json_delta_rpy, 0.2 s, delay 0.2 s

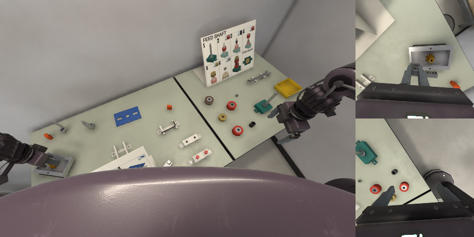R 359 -421 193, 0 0 -100, -100 0 0, 110. L 249 548 103, 0 0 -100, 27 96 0, 16. Base. Camera 118 0 724, 48 -1 -88, -1 -100 0

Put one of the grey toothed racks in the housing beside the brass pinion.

{"right": {"position": {"x": 0.2, "y": -0.8, "z": -0.4}}, "left": {"position": {"x": -1.1, "y": 0.9, "z": -6.5}, "rotation": {"roll": -0.3, "pitch": 0.1, "yaw": 1.9}, "grip": 0.00}}
